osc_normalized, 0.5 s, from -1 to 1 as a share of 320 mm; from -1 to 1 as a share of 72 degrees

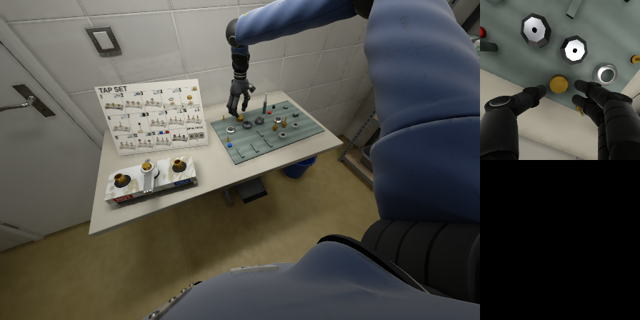R 890 -244 70, -2 3 -100, -56 83 3, 48, tips 0 -36 176, 15 35 178, -15 34 178. Base. Camera 131 -27 591, 62 -18 -77, -28 -96 0

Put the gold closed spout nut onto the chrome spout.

[0.003, -0.008, -0.103, -0.008, -0.004, 0.004, 0.38, 0.000, 0.007, -0.002, 0.000, -0.007, -0.001, 0.000, -0.006, -0.002, 0.000, 0.000, 0.000]
